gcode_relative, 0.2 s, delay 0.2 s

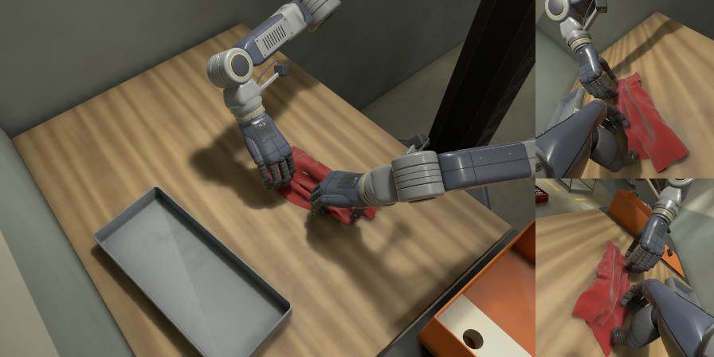R 614 -41 846, 0 0 -100, 1 100 0, 40, tips 15 19 124, 21 74 125, 4 74 125, -13 75 122, -27 77 110. L 573 116 848, 0 0 -100, -34 94 0, 40, tips 15 -19 124, 21 -74 126, 4 -74 125, -12 -75 122, -27 -76 110. Base. Camera 927 405 1574, -32 -49 -81, -80 60 -5

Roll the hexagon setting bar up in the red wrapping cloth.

T1 G91 G1 X2.2 Y-4.5 Z-3.6 A0.4 B0.3 C-4.3 S40.2
T2 G91 G1 X1.5 Y-0.6 Z-3.5 A0.0 B0.2 C2.0 S40.3
